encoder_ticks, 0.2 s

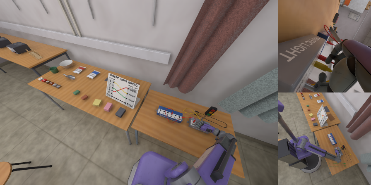R joints 39 62 161 70 -95 162, 604 -178 69, 84 42 -33, -44 90 1, 9, tips 18 28 104, 18 68 105, 7 35 81, -8 31 75, -17 31 65. Torso joints 709. Base. Head 23 49. Camera 28 200 927, 61 26 -75, 39 -92 0
2497,2754,161,2845,965,3891,9,18,28,104,18,68,105,7,35,81,-8,31,75,-17,31,65,709,0,0,2048,2309,2601

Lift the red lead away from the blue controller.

2502,2754,159,2842,961,3889,8,18,27,104,18,68,105,6,36,84,-8,31,77,-17,32,69,709,0,0,2048,2308,2601
